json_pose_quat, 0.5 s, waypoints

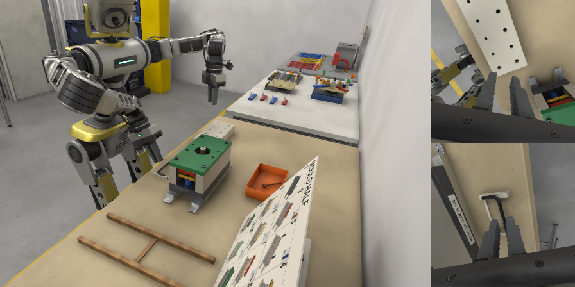R 331 -107 899, 50 3 -87, -87 -5 -50, 12. L 389 181 1052, 0 0 -100, 85 -53 0, 22. Base. Camera 889 -780 1436, -39 79 -47, 88 47 6
{"right": {"position": [0.331, -0.107, 0.899], "rotation": [0.189, -0.703, 0.663, -0.176], "gripper": 0.012}, "left": {"position": [0.389, 0.181, 1.052], "rotation": [0.000, 0.875, 0.483, -0.001], "gripper": 0.022}, "base": [0.000, 0.000, 0.000]}

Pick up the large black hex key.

{"right": {"position": [0.350, -0.108, 0.869], "rotation": [0.190, -0.701, 0.665, -0.176]}}
